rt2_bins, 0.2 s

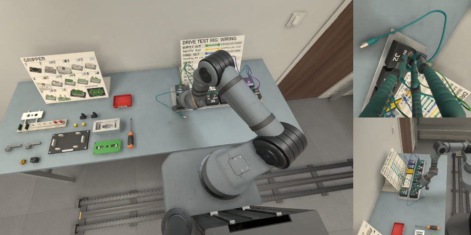R 570 55 86, 61 14 -78, 20 93 32, 28. Base. Head -8 62. Camera 4 160 907, 46 -7 -88, -14 -99 0

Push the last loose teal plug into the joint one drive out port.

0 114 128 150 127 150 145 194 128 128 128 128 128
